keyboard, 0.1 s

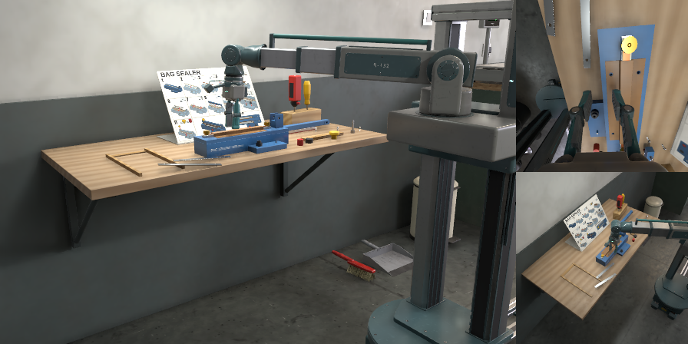R -92 302 1673, -6 100 -4, -54 0 84, 34. Base. Camera 1227, 0 27 96, 100 1 0

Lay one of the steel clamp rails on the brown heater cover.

> a17 f3 s17 k1 e1 j1 x5
